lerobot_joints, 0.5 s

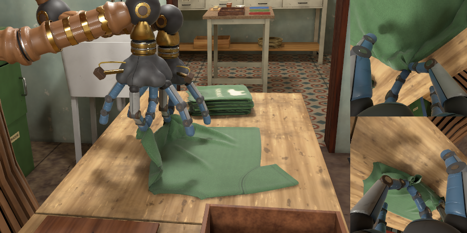R joints 0 -5 -7 110 0 -107 -66, 486 -187 115, -3 1 -100, 30 95 0, 0, tips 0 -12 174, 116 0 177, 0 7 171, -116 0 177. L joints -23 7 -3 89 1 -98 106, 530 18 62, -4 0 -100, -19 -98 0, 1, tips 0 12 174, 115 0 177, 0 -8 173, -116 0 177. Torso joints 604. Camera 611 -1205 500, -5 94 -34, 100 4 -3
{"right_j1.pos": 0.0, "right_j2.pos": -4.7, "right_j3.pos": -6.9, "right_j4.pos": 109.5, "right_j5.pos": 0.0, "right_j6.pos": -106.6, "right_j7.pos": -65.6, "right_grip.pos": 0, "right_thumb_x.pos": 0.0, "right_thumb_y.pos": -11.6, "right_thumb_z.pos": 173.8, "right_index_x.pos": 115.6, "right_index_y.pos": -0.3, "right_index_z.pos": 176.7, "right_middle_x.pos": -0.2, "right_middle_y.pos": 7.0, "right_middle_z.pos": 171.5, "right_ring_x.pos": -115.7, "right_ring_y.pos": 0.0, "right_ring_z.pos": 176.9, "left_j1.pos": -23.2, "left_j2.pos": 6.8, "left_j3.pos": -3.4, "left_j4.pos": 89.4, "left_j5.pos": 1.0, "left_j6.pos": -98.0, "left_j7.pos": 105.7, "left_grip.pos": 0, "left_thumb_x.pos": 0.0, "left_thumb_y.pos": 12.4, "left_thumb_z.pos": 174.3, "left_index_x.pos": 115.2, "left_index_y.pos": 0.0, "left_index_z.pos": 177.2, "left_middle_x.pos": -0.3, "left_middle_y.pos": -8.0, "left_middle_z.pos": 172.7, "left_ring_x.pos": -115.5, "left_ring_y.pos": -0.1, "left_ring_z.pos": 176.9, "t1.pos": 603.8}

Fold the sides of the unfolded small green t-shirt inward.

{"right_j1.pos": -0.4, "right_j2.pos": -12.7, "right_j3.pos": -7.6, "right_j4.pos": 112.6, "right_j5.pos": -1.8, "right_j6.pos": -100.2, "right_j7.pos": -59.9, "right_grip.pos": 0, "right_thumb_x.pos": 0.0, "right_thumb_y.pos": 3.5, "right_thumb_z.pos": 163.7, "right_index_x.pos": 115.2, "right_index_y.pos": -0.3, "right_index_z.pos": 176.9, "right_middle_x.pos": -0.3, "right_middle_y.pos": -13.4, "right_middle_z.pos": 156.6, "right_ring_x.pos": -116.4, "right_ring_y.pos": 0.0, "right_ring_z.pos": 176.1, "left_j1.pos": -24.0, "left_j2.pos": 2.6, "left_j3.pos": -4.1, "left_j4.pos": 92.1, "left_j5.pos": 0.1, "left_j6.pos": -94.8, "left_j7.pos": 107.2, "left_grip.pos": 0, "left_thumb_x.pos": 0.0, "left_thumb_y.pos": -3.5, "left_thumb_z.pos": 163.5, "left_index_x.pos": 115.3, "left_index_y.pos": 0.0, "left_index_z.pos": 177.1, "left_middle_x.pos": -0.2, "left_middle_y.pos": 14.6, "left_middle_z.pos": 155.9, "left_ring_x.pos": -115.8, "left_ring_y.pos": -0.2, "left_ring_z.pos": 177.4, "t1.pos": 603.9}
